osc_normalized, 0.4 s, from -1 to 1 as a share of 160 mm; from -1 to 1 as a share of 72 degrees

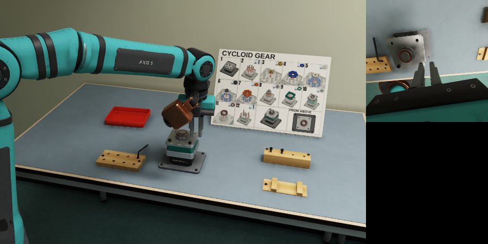R 509 -440 138, 0 -1 -100, 1 -100 1, 15. Camera -499 -557 749, 86 14 -49, 15 -99 -1

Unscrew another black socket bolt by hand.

[-0.028, 0.070, -0.068, 0.001, -0.005, -0.228, 0.73]
